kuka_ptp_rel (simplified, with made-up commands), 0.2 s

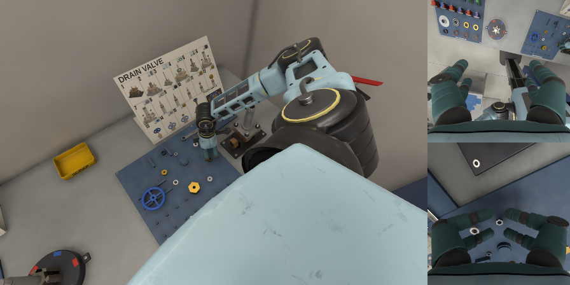R joints 48 68 -94 97 -115 51 75, 360 -360 19, 0 0 -100, -81 59 0, 15, tips 19 -15 109, 19 16 109, -19 15 109, -19 -15 109. L joints 157 42 -120 86 -44 112 -50, 394 240 641, 0 0 -100, 0 -100 0, 100, tips 19 58 131, 19 -58 131, -19 -58 131, -19 58 131. Torso joints 900. Base. Head -52 58. Camera 96 -55 728, 32 -42 -85, -79 -61 0

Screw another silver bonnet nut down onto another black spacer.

R: PTP_REL {A1 0.85, A2 -1.31, A3 -2.34, A4 -1.80, A5 0.14, A6 -1.66, A7 0.25}
R: GRIP(13.3)
R: SET_index({index_x 0.0, index_y -1.1, index_z 0.1})
L: PTP_REL {A1 -0.01, A2 -0.18, A3 0.04, A4 -0.35, A5 0.04, A6 0.17, A7 -0.11}
L: GRIP(99.6)
SET_torso({t1 -1.3})
